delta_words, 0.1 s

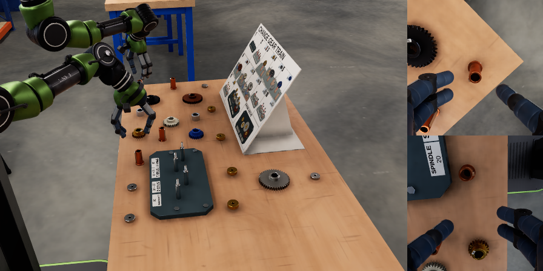R -215 616 1013, 0 100 1, -99 0 -12, 51, tips 0 -34 146, 12 34 147, -12 34 147. L -260 621 1446, 0 100 0, -70 0 72, 49, tips 0 33 146, 12 -33 147, -12 -33 147. Base. Camera 698, -1 53 85, 100 2 0

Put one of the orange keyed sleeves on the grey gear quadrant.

R right 4 down 2 near 13 tipaway 0 close 9t500503500i500497500m500497500 L down 10 near 1 ccw 11 close 10t500491498i500507499m500507499 B500500500
